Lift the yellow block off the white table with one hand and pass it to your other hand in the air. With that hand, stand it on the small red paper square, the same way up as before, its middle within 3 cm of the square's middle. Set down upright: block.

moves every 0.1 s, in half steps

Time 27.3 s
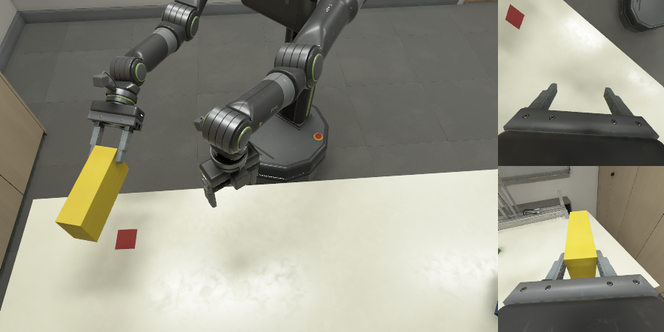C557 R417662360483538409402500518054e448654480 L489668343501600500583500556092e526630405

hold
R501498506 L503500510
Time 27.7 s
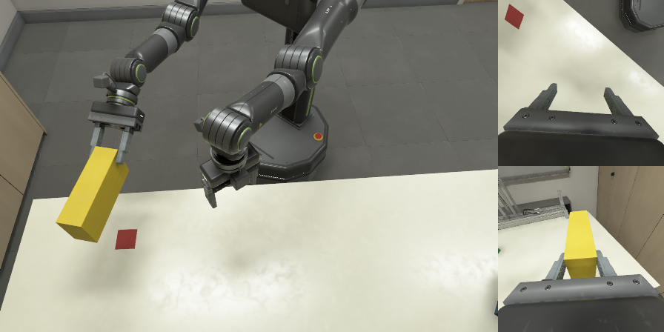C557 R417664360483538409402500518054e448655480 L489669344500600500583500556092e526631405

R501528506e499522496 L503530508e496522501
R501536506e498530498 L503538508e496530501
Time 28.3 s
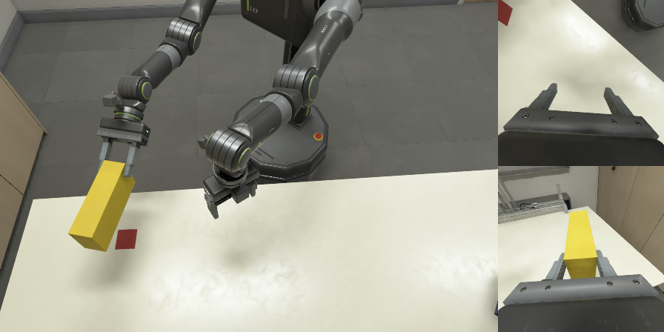C557 R417678360483538409402500518054e448667480 L489684344500600500583500556092e526645405

R501532508e498526498 L505534509e496528501
R501532506e498526498 L503534508e496526501
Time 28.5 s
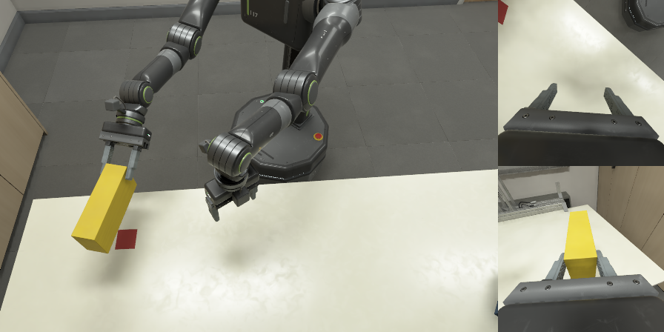C557 R417682360483538409402500518054e448671480 L489688344500600500583500556092e527649405

R503534506e499528496 L503536508e496528501
R503532506e498526498 L503532508e496526501
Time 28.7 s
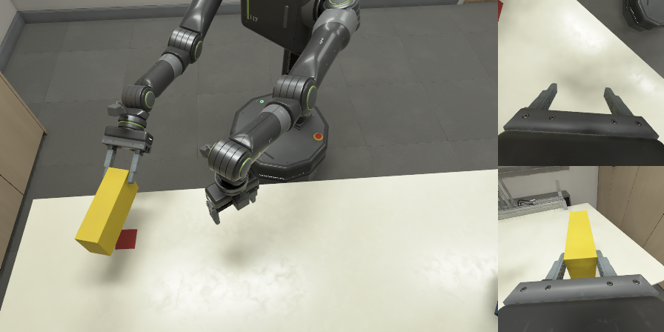C557 R417686360483538409402500518054e448676480 L489692344501600500583500556092e527653405

R501530506e498524498 L503532508e496524501
R501530506e498526498 L503532508e496524501
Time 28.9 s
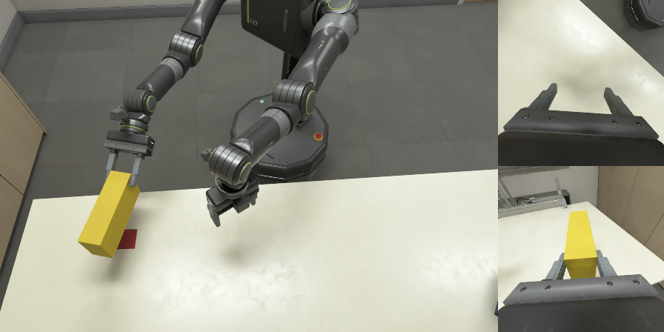C557 R417690360483538409402500518054e448679480 L489696344500600500583500556092e527657405

R501534506e498528498 L503536508e496528501
R501534506e498528498 L503536508e496528501
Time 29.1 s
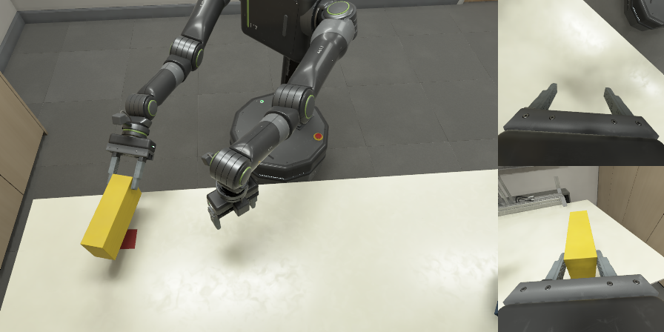C557 R417694360483538409402500518054e448683480 L489700344501600500583500556092e527661405

R503532506e498528498 L503534508e496526501
R503528506e498526498 L501530508e496524501
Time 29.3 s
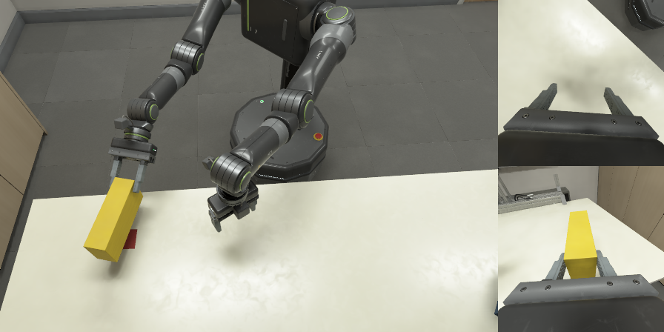C557 R417698360483538409402500518054e448687480 L489704344501600500583500556092e527665405

R501530506e498526498 L501530508e496524501
R501534506e498528498 L503534508e496528501
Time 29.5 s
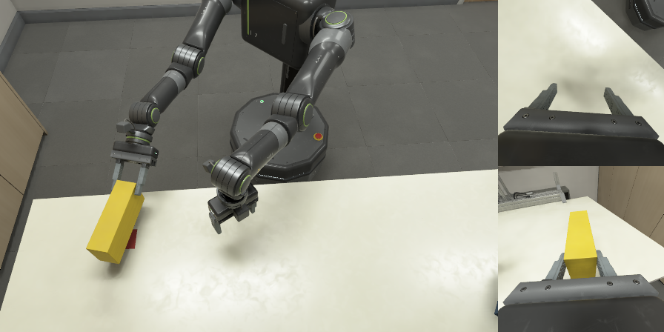C557 R417702360483538409402500518054e448691480 L489707344500600500583500556092e526669405

R501532506e498528498 L503534506e496528501
R503530506e498528498 L503534506e496526501
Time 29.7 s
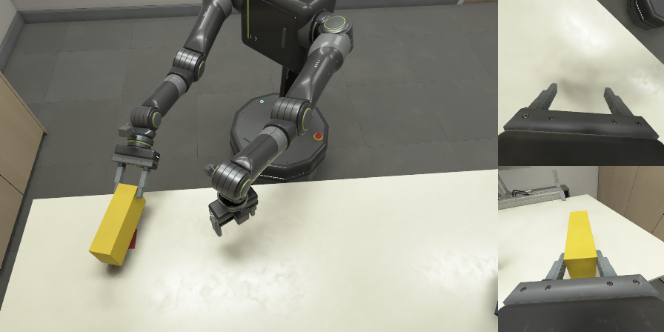C557 R417706360483538409402500518054e448695480 L489712344500600500583500556092e526673405

R501528506e498526498 L503530508e496524501
R501528506e498526498 L503528508e496524501
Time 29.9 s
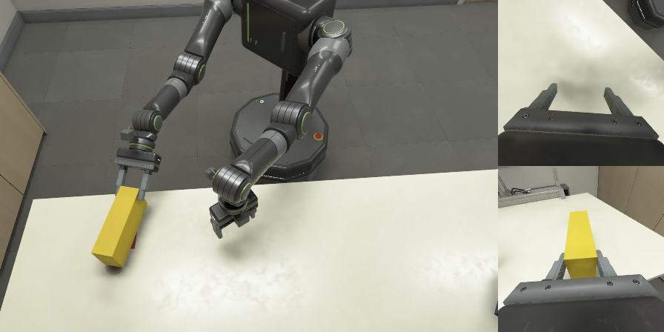C557 R417709360483538409402500518054e448699480 L489715344501600500583500556092e526677405

R501522506e499524496 L503522506e496518501
R501510506e499512496 L503514506e496508501
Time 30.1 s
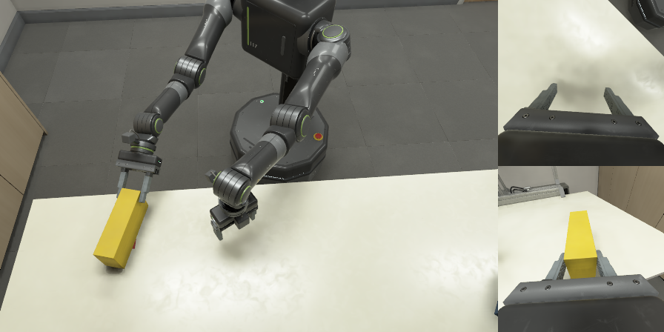C557 R417711360483537409402500518054e448703480 L489718344501600500583500556092e526680405

Re499500494
R501500506
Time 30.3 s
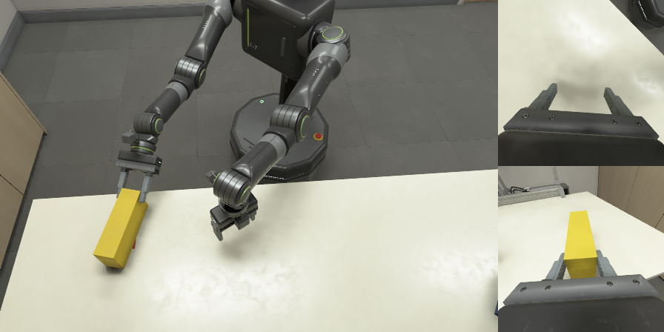C557 R417711360483537409402500518054e448704480 L489718344500600500583500556092e526680405

hold
hold
R501500504500500500538
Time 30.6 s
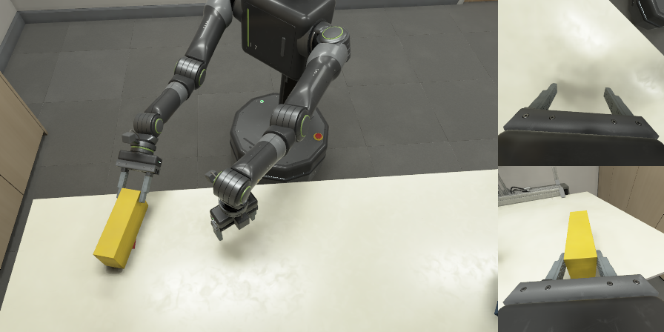C557 R417711360483537409402500518054e448704480 L489718344500600500583500556092e526680405

hold
hold
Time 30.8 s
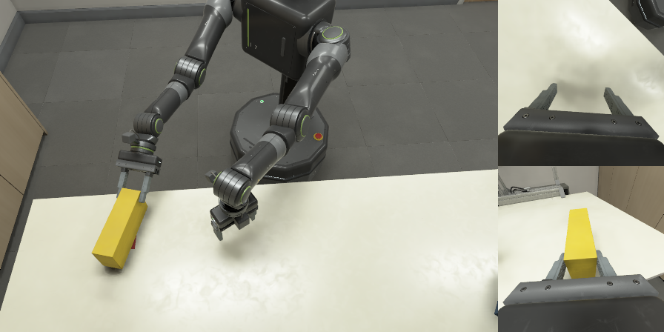C557 R417711360483537409402500518053e448703480 L489718344500600500583500556092e526680405

hold
hold
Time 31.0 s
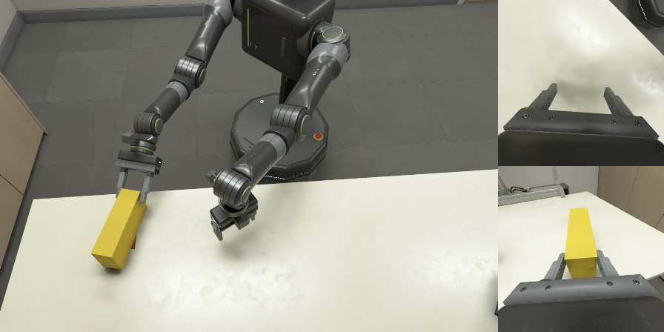C557 R417712360483538409402500518065e448703480 L489718344501600500583500556092e526680405

hold
hold
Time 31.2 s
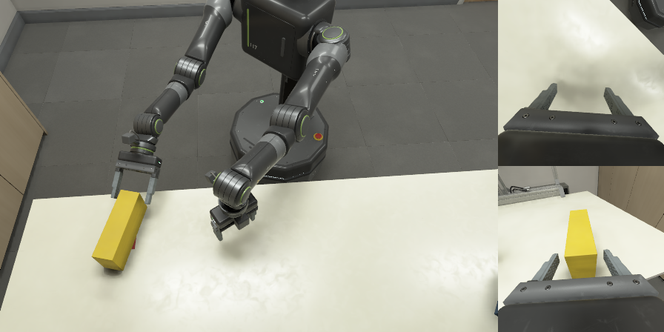C557 R417712360483538409402500518092e448703480 L489718344501600500583500556092e526680405

hold
R503494510
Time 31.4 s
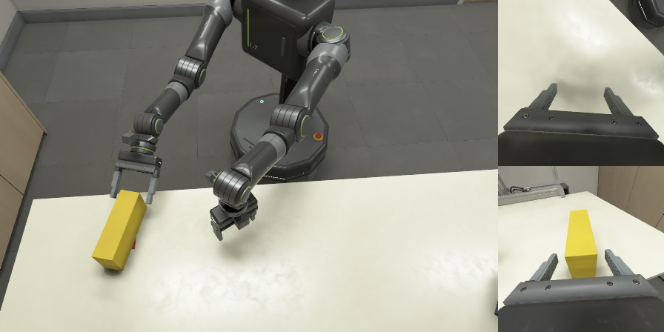C557 R417712360483538409402500518092e448703480 L489718344500600500583500556092e526680405

R507482525
R510466546
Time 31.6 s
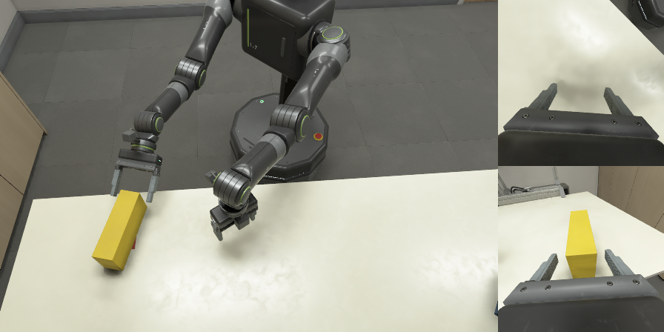C557 R417710362483538409402500518092e448707481 L489718344501600500583500556092e526680405

R512448566
R514438580
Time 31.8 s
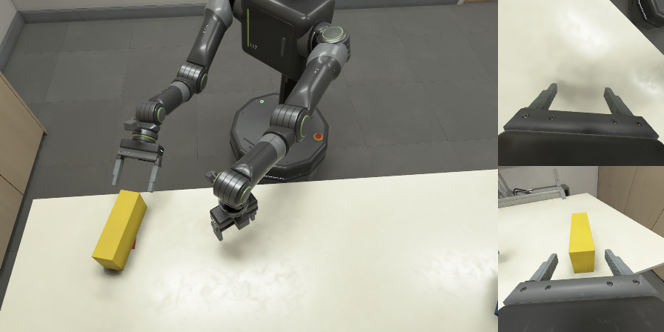C557 R419705369483537409402500518092e448714484 L489718344501600500583500556092e526680405

R514434584
R513440576
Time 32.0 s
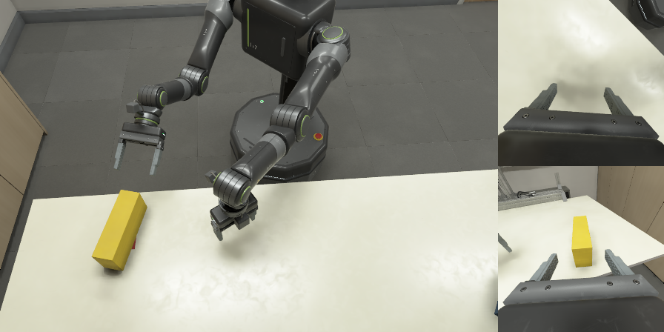C557 R420698378483537409402500518092e448719486 L489718344501600500583500556092e526680405

R511454556
R506472535
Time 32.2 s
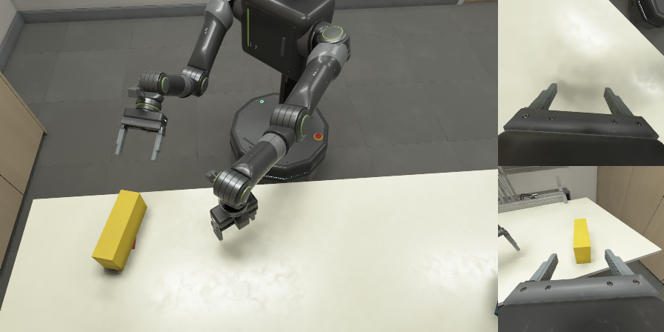C557 R421693385483537409402500518092e448720487 L489718344501600500583500556092e526680405

R502488516
R501496506
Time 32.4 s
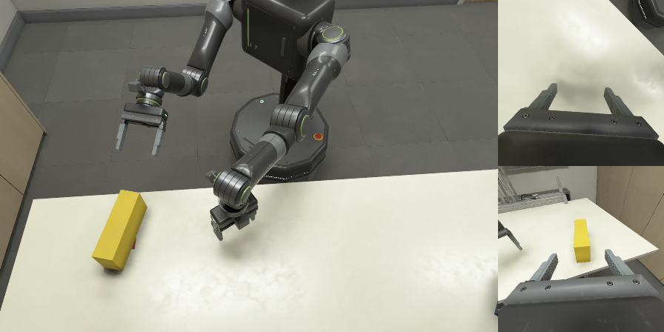C557 R422692386483537409402500518092e447721487 L489718344501600500583500556092e526680405

hold
hold
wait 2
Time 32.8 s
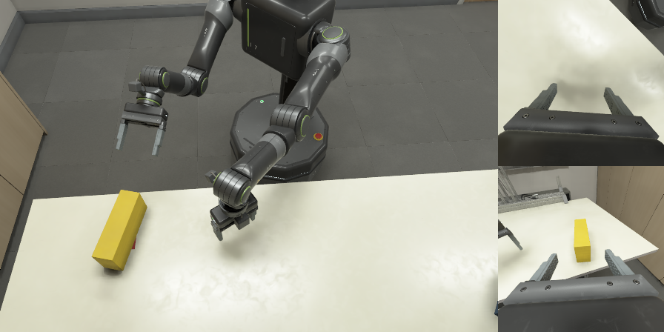C557 R422692386483538409402500518092e447721487 L489718344501600500583500556092e526680405

R498498500
hold
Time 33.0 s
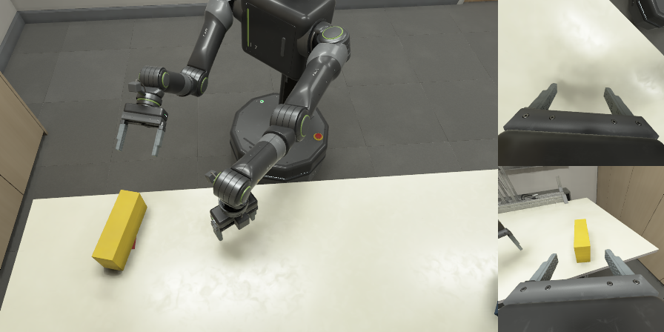C557 R421692386483538409402500518092e447720487 L489718344501600500583500556092e526680405

R498498500
R500498502
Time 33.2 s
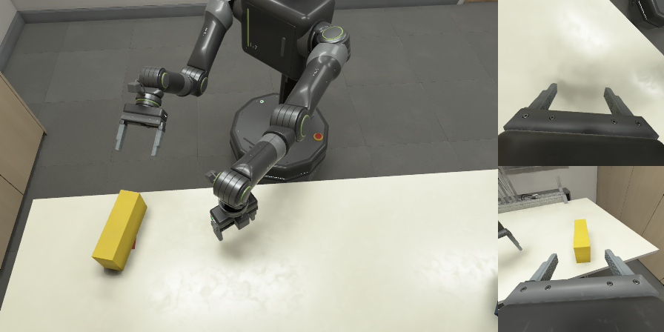C557 R421692386483538409402500518092e447720487 L489718344501600500583500556092e526680405

hold
hold
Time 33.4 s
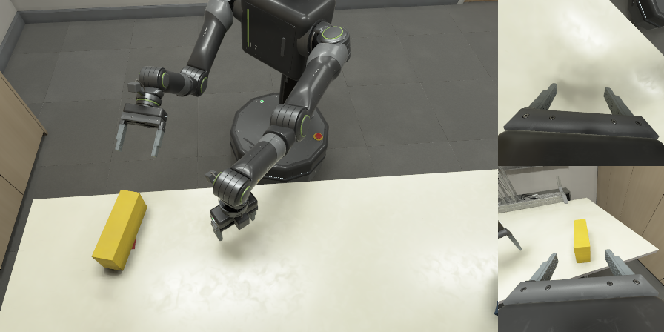C557 R421691386483538409402500518092e447720487 L489718344501600500583500556092e526680405

hold
hold
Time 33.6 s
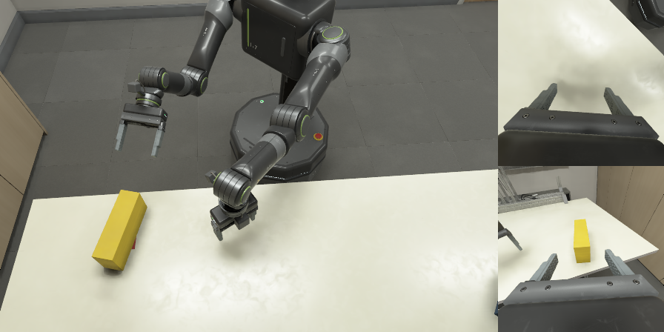C557 R421692386483538409402500518092e447720487 L489718344501600500583500556092e526680405

hold
hold
